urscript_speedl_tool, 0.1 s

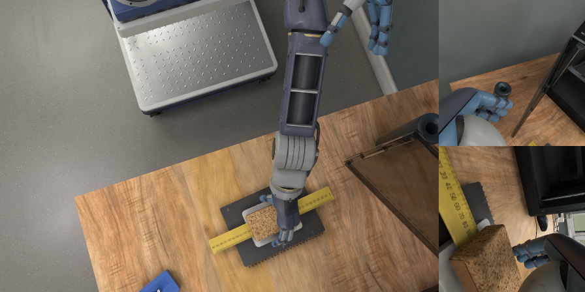R 126 899 -12, -38 90 -20, 41 -3 -91, 81, tips 13 -10 103, 18 87 105, 3 89 105, -10 89 102. L 202 538 247, -18 53 -83, -93 -35 -2, 81, tips 13 10 103, 18 -89 104, 3 -89 105, -11 -90 102. Camera 953, 0 99 17, 100 0 0

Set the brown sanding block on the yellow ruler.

speedl(in_tool([-0.074, -0.038, -0.157, 0.00, 0.00, 0.00]), a=5) # right
rq_move(0) # right
set_thumb([0.000, 0.000, 0.000]) # right
set_index([0.000, 0.000, 0.000]) # right
set_middle([0.000, 0.000, 0.000]) # right
set_ring([0.000, 0.000, 0.000]) # right
speedl(in_tool([0.000, 0.000, 0.000, 0.00, 0.00, 0.00]), a=5) # left
rq_move(0) # left
set_thumb([0.000, 0.000, 0.000]) # left
set_index([0.000, 0.000, 0.000]) # left
set_middle([0.000, 0.000, 0.000]) # left
set_ring([0.000, 0.000, 0.000]) # left
